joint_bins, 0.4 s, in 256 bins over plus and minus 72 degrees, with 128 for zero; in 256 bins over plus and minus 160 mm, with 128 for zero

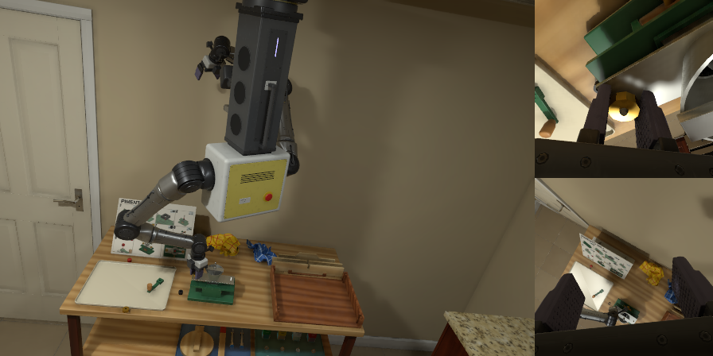R joints 142 14 -85 78 -75 100 58, 450 -10 997, 58 5 -81, 14 -99 4, 94. L joints 33 33 -117 116 17 -74 -148, 120 120 118, 0 0 -100, -97 -24 0, 29. Torso joints 774. Base. Camera -1129 753 1315, 72 -55 -42, -54 -82 16

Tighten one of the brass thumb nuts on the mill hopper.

128 128 128 128 128 128 128 255 128 128 128 128 128 128 128 119 128 128 128 128
